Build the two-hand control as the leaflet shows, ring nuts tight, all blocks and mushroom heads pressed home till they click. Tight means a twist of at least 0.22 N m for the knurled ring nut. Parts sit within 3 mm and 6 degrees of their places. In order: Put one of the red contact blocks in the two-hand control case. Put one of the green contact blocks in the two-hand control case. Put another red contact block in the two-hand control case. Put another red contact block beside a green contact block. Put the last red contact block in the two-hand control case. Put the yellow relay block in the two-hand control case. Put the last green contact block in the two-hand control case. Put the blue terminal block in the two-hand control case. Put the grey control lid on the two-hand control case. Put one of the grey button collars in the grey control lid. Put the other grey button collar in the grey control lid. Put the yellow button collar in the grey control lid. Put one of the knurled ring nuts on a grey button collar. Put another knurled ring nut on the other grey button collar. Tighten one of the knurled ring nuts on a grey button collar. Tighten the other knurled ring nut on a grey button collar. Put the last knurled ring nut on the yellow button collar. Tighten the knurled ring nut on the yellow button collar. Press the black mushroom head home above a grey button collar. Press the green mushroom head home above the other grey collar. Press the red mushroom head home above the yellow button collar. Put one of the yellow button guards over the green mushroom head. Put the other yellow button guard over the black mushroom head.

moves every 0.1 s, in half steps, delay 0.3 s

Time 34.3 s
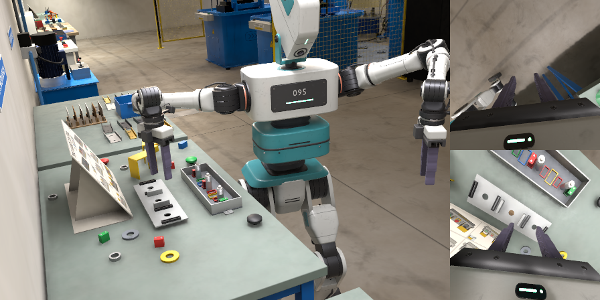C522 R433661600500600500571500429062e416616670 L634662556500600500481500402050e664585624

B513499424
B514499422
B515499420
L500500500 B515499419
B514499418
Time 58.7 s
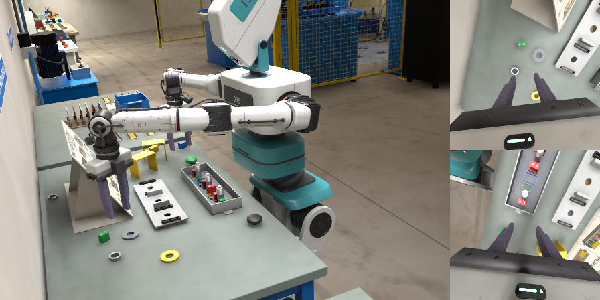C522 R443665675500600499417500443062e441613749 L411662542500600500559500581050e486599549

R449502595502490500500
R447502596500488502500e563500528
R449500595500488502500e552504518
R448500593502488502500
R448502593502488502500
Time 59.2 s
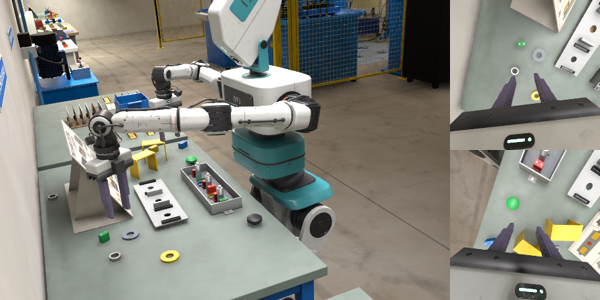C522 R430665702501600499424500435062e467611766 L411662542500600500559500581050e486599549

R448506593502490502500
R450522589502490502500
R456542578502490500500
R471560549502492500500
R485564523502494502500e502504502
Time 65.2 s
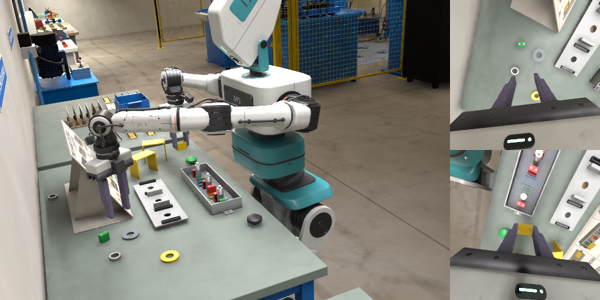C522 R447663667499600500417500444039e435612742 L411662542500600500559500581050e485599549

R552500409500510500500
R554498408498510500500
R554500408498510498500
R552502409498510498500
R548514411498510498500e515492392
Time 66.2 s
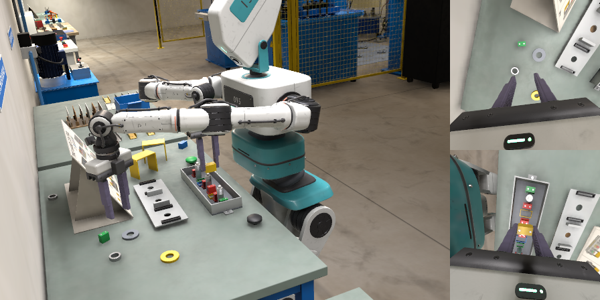C522 R475668618499600501408500461039e423606673 L411662542500600500559500581050e485599549

R500542500
R498524502
hold
R500502500
hold
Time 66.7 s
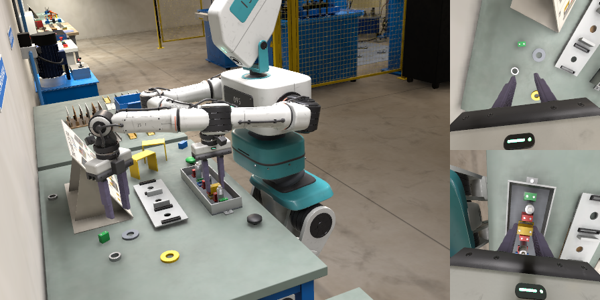C522 R477686615500600500407500464039e424616668 L411662542500600500559500581050e485599549

hold
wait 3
R498504498500498500500
R496506499500496500500
R498510498
R500512500
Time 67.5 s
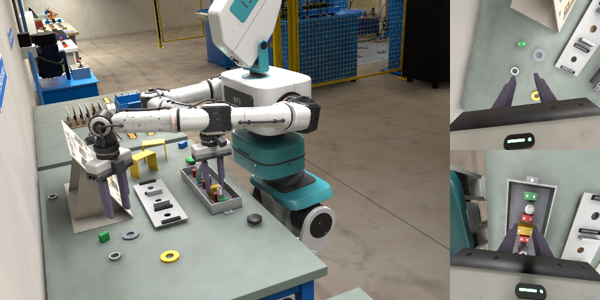C522 R477686615500600500407500464039e424617668 L411662542500600500559500581050e485599549

R498512500
R496510501
R500514500
R502520498
R502524500
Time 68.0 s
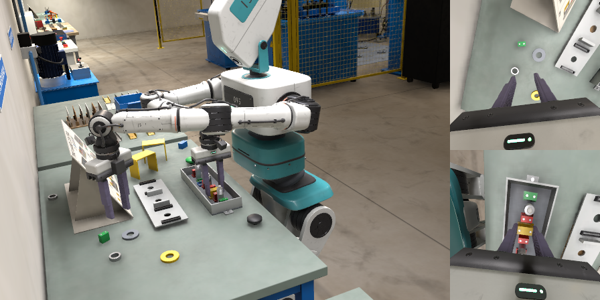C522 R476689615500600500407500463039e424618669 L411662542500600500559500581050e485599549

R500522500
R500510500
R500498500
R500494500
hold
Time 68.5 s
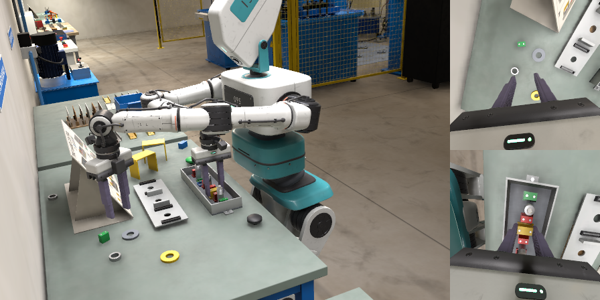C522 R476689615500600500407499463039e424618668 L411662543500600500559500581050e485599549

hold
hold
R500494500500500500512
hold
hold
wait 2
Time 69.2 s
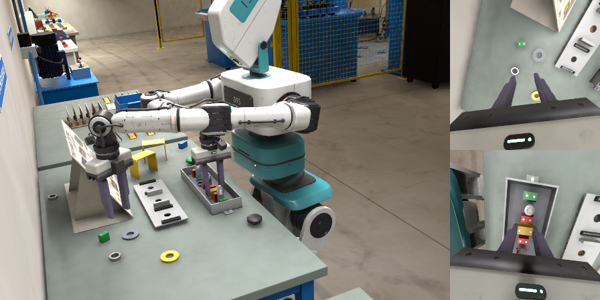C522 R476689615500600500407500463039e424618669 L411662542500600500559500581050e485599549

hold
R500496500
R500468502
R499438506
R490426526502494500500
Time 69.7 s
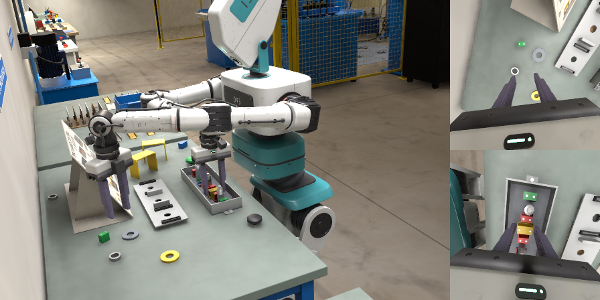C522 R476688615500600499407500463051e424618669 L411662543500600500559500581050e485599549

R482426550502490500511
R473446573500486500500
R468472590500484500500
R465486599502484500500e488494615
R461492599502484500500
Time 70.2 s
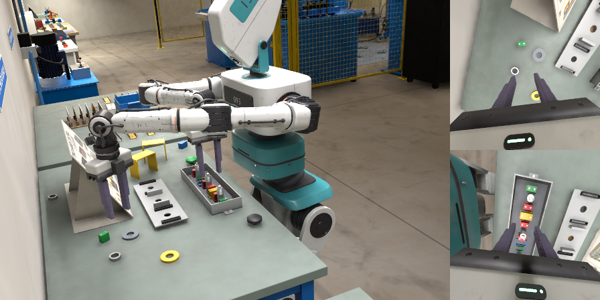C522 R474671622500600499409499458051e422610674 L411662542500600500559500581050e485600549

R450494591502484500500
R439496585502484500500
R432494582502484500500
R432494582502484502500
R439494585502486502500
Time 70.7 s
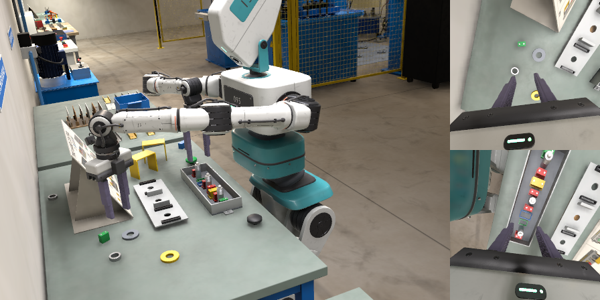C522 R462667648500600499417499444062e420609708 L411662542500600500559500581050e485599549

R446494592502486502500
R457494596502486500500
R467494598502486500500
R476494603502486502500
R486494604502486502500
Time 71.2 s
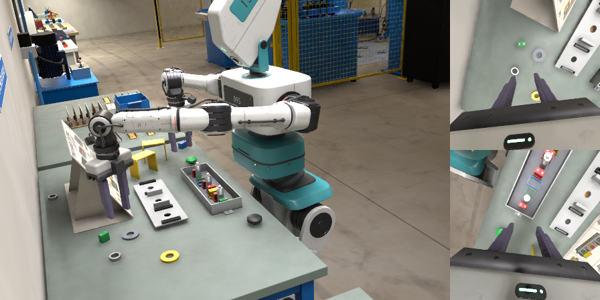C522 R445665672500600499426499433062e436612743 L411662542500600500559500581050e486599549

R501494605502486502500
R505492605502484502500e626504553
R496492602502484500500e611510533 Le500502500
R482492600502484500500e588508520
R472494600502484500500e573498511
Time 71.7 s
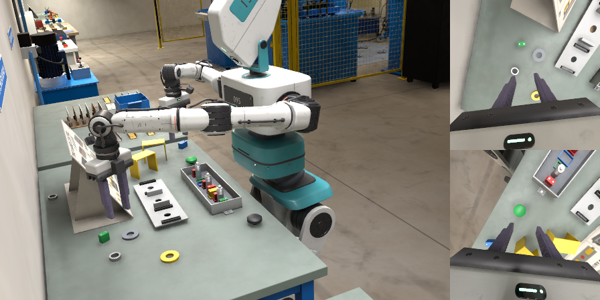C522 R441664698500600499434500425062e467612767 L411662542500600500559500581050e485599549

R467494597502484500500e558478505
R466494591502484500500e545468503
R470494578502486502500e526482500
R481496546
hold
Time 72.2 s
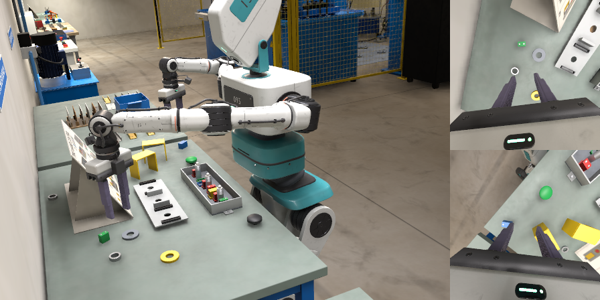C522 R436662725500600499447500415062e492612772 L411662542500600500559500581050e485600549

R498500500
hold
hold
hold
R500500500 B500500495
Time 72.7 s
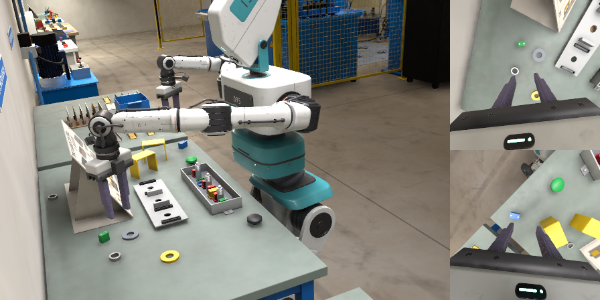C522 R432661736500600500452500412062e496609772 L411662542500600500559500581050e485599549

B500500482
B499500468
L499500504 B499500463
R502500502 B500500471
L500500498 B500500487
R497500496 L501500494
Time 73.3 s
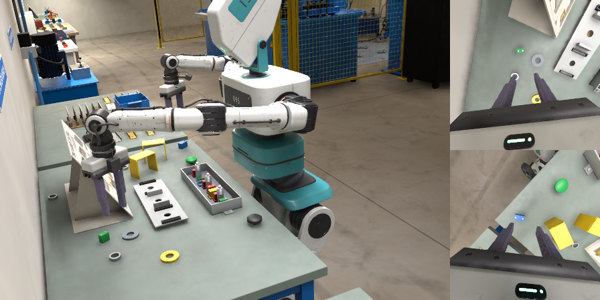C522 R437661741500600500447500415062e502609774 L406662549500600500563500578050e481599551

L501500496
hold
R500500502
hold
hold
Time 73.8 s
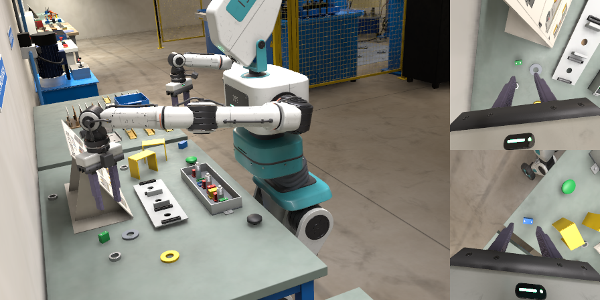C522 R442661746500600500443500418062e509609776 L401662556500600500567500574050e476599554

L498504500
L484522499505500505500
L469544495512498512500
L462560492515496516500
L463564494515498516500
